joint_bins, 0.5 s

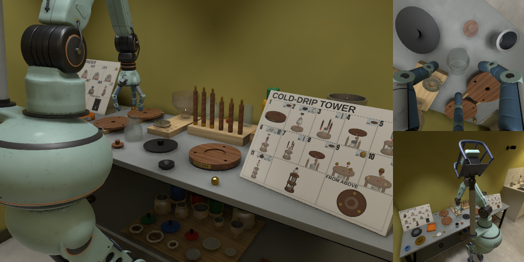R joints -20 26 122 -6 24 -65, 367 138 146, 0 0 -100, 0 100 0, 86, tips 0 -51 147, 44 25 147, -44 25 147. Torso joints 280. Base. Camera -509 -752 473, 79 51 -34, 55 -84 0

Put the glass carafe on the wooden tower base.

128 131 128 127 126 128 153 128 128 128 127 129 128 129 129 128 128 128 128 128
